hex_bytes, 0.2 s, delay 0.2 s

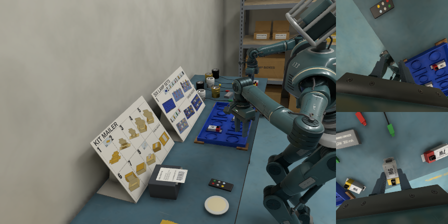R 489 739 1694, 0 100 0, 56 0 83, 32. L 246 633 961, 0 100 0, -39 0 92, 39. Base. Camera 1605, -5 47 88, 100 10 0

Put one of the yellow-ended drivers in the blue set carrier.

88A5F07F48018017A2C36800800800800800800A53800800800
